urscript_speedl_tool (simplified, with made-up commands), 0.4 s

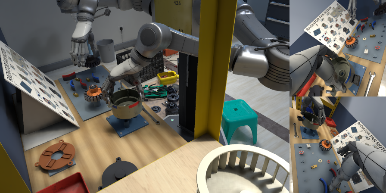R -275 405 919, -1 100 0, -33 0 -94, 104, tips 9 -10 133, 25 112 135, 7 113 135, -11 113 131. L -103 438 654, -1 100 0, 100 1 -3, 99, tips 9 7 134, 25 -108 136, 6 -108 136, -11 -106 132. Base. Camera 553, -5 56 82, 100 8 0

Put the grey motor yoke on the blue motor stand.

right: speedl(in_tool([0.037, -0.020, 0.025, 0.00, 0.01, -0.11]), a=5)
right: rq_move(0)
right: set_thumb([0.000, 0.000, 0.000])
right: set_index([0.000, 0.000, 0.000])
right: set_middle([0.000, 0.000, 0.000])
right: set_ring([0.000, 0.000, 0.000])
left: speedl(in_tool([0.036, -0.020, 0.000, 0.01, 0.01, 0.35]), a=5)
left: rq_move(50)
left: set_thumb([-0.002, 0.000, 0.000])
left: set_index([0.000, 0.000, 0.000])
left: set_middle([0.000, 0.000, 0.000])
left: set_ring([-0.002, 0.000, 0.000])
set_base([0.000, 0.000, 0.000])
